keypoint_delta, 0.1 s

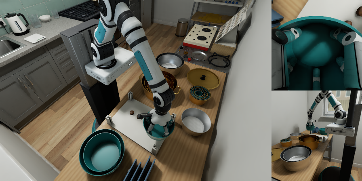R 98 680 357, -1 100 0, 73 0 68, 102, tips 0 -62 149, 54 -17 151, 34 47 151, -34 46 151, -57 -17 151. Base. Camera 835, -2 74 67, 100 3 0

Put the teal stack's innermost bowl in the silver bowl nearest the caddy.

R551500517462501461544499538t500472494i544484486m526535487r473539485l462482488 B500500500
